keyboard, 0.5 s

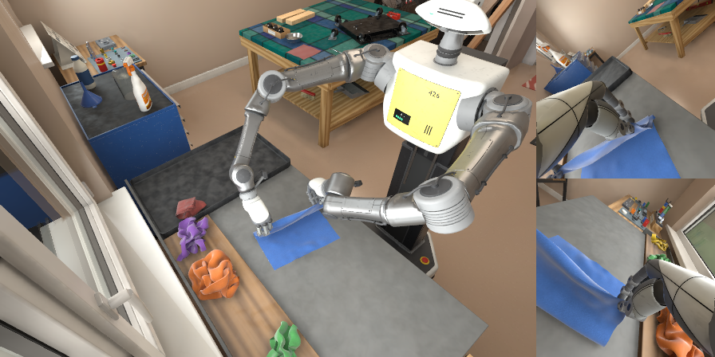R -81 959 674, -1 100 3, 48 3 -88, 0, tips 18 44 133, 25 59 135, 6 58 134, -11 54 131. L 134 938 782, -3 100 5, 48 5 -88, 0, tips 17 -41 135, 24 -54 136, 6 -53 136, -11 -52 131. Base. Camera 1061, -5 72 70, 100 7 0

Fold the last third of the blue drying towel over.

R> a1 r52 w4 k1 l1 L> a3 r45 w7 k1 l1
